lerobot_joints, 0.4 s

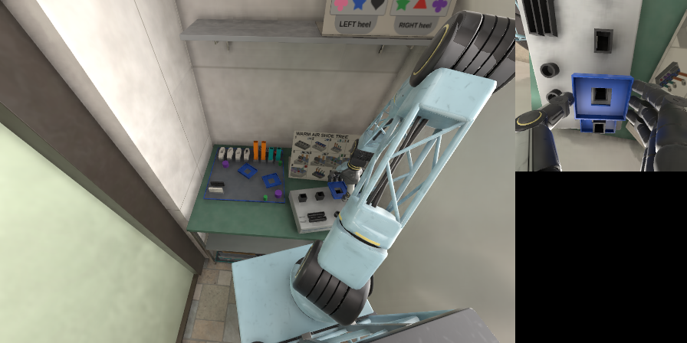R joints 48 35 7 123 -10 23 -27, 457 -361 145, 0 0 -100, 99 -11 0, 95, tips 0 -59 176, 30 59 178, 0 59 178, -30 59 178. Torso joints 605. Base. Camera 14 185 952, 62 -14 -77, -22 -98 0
{"j1.pos": 48.4, "j2.pos": 34.8, "j3.pos": 7.2, "j4.pos": 122.9, "j5.pos": -9.8, "j6.pos": 22.8, "j7.pos": -27.4, "grip.pos": 62, "thumb_x.pos": 0.0, "thumb_y.pos": -59.1, "thumb_z.pos": 176.2, "index_x.pos": 30.3, "index_y.pos": 59.0, "index_z.pos": 178.3, "middle_x.pos": 0.0, "middle_y.pos": 59.0, "middle_z.pos": 178.5, "ring_x.pos": -30.3, "ring_y.pos": 58.9, "ring_z.pos": 178.5, "t1.pos": 605.4, "forward.pos": 0.0, "left.pos": 0.0, "turn_left.pos": 0.0}

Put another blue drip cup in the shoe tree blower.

{"j1.pos": 47.7, "j2.pos": 35.7, "j3.pos": 6.5, "j4.pos": 123.0, "j5.pos": -10.3, "j6.pos": 21.5, "j7.pos": -26.9, "grip.pos": 52, "thumb_x.pos": 0.0, "thumb_y.pos": -42.9, "thumb_z.pos": 175.2, "index_x.pos": 30.3, "index_y.pos": 48.5, "index_z.pos": 178.3, "middle_x.pos": 0.0, "middle_y.pos": 49.5, "middle_z.pos": 178.5, "ring_x.pos": -30.3, "ring_y.pos": 49.4, "ring_z.pos": 178.5, "t1.pos": 605.4, "forward.pos": 0.0, "left.pos": 0.0, "turn_left.pos": 0.0}
